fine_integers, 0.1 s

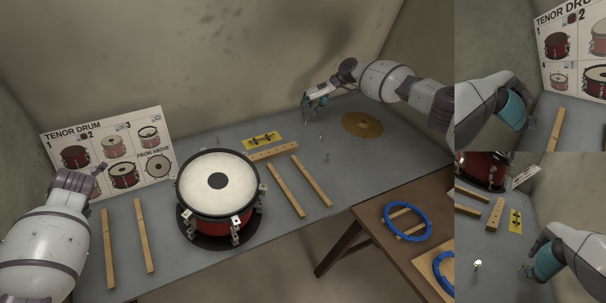R 718 -739 82, 6 5 -100, 71 70 8, 11, tips 22 36 153, 23 81 155, 9 54 92. L 940 272 143, 0 0 -100, -89 -45 0, 32, tips 22 -32 153, 30 -84 155, 6 -84 154. Base. Camera 323 218 877, 47 -47 -75, -71 -70 0
71797,-73934,8185,12038,28619,1070,1146,2158,3569,15309,2298,8084,15502,883,5428,9241,93989,27221,14269,-26753,16460,12,3168,2153,-3216,15282,3015,-8427,15486,587,-8421,15427,0,0,0

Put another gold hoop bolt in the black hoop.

71809,-73847,6983,11701,28863,939,1151,2143,3556,15310,2269,8031,15496,879,5470,9222,93930,27207,14300,-26756,16462,5,3139,2166,-3204,15283,2991,-8488,15501,585,-8405,15421,-2,-11,-5
